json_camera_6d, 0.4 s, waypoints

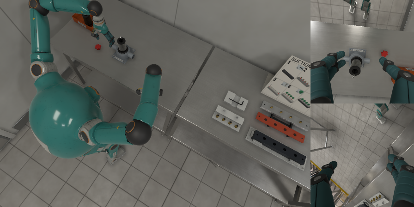R -15 30 1004, -4 73 69, -3 -69 73, 122, tips 0 -70 145, 12 69 146, -12 69 146. L -313 -387 1163, -5 39 92, -89 -44 14, 81, tips 0 50 145, 12 -49 147, -12 -48 146. Base. Camera 2088, 4 -38 -92
{"right": {"position": [-0.015, 0.030, 1.004], "rotation": [-0.999, -0.005, -0.048, -0.032, -0.686, 0.727], "gripper": 0.122, "thumb": [0.000, -0.070, 0.145], "index": [0.012, 0.069, 0.146], "middle": [-0.012, 0.069, 0.146]}, "left": {"position": [-0.313, -0.387, 1.163], "rotation": [-0.463, 0.809, -0.362, -0.885, -0.444, 0.140], "gripper": 0.081, "thumb": [0.000, 0.050, 0.145], "index": [0.012, -0.049, 0.147], "middle": [-0.012, -0.048, 0.146]}, "base": [0.000, 0.000, 0.000]}

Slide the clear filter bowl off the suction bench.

{"right": {"position": [-0.015, 0.031, 1.003], "rotation": [-0.999, -0.006, -0.049, -0.032, -0.687, 0.726], "gripper": 0.123, "thumb": [0.000, -0.070, 0.145], "index": [0.012, 0.068, 0.147], "middle": [-0.012, 0.069, 0.147]}, "left": {"position": [-0.312, -0.386, 1.163], "rotation": [-0.463, 0.811, -0.358, -0.885, -0.445, 0.136], "gripper": 0.082, "thumb": [0.000, 0.050, 0.145], "index": [0.012, -0.049, 0.146], "middle": [-0.012, -0.049, 0.146]}, "base": [-0.005, -0.060, 0.025]}
